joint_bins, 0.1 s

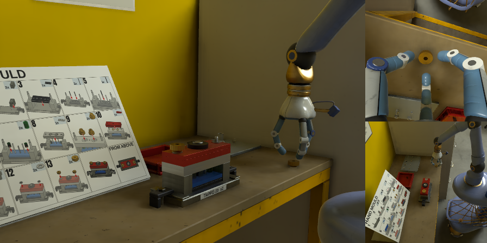R joints 49 16 31 122 -12 44 -89, 406 -133 43, 1 -1 -100, 18 98 0, 46, tips 0 -31 147, 27 15 146, -27 16 146. Torso joints 446. Base. Camera -137 834 295, 70 -70 -16, -71 -71 1

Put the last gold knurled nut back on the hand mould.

126 132 126 129 125 124 130 74 128 127 129 130 129 129 126 129 129 128 128 128 128
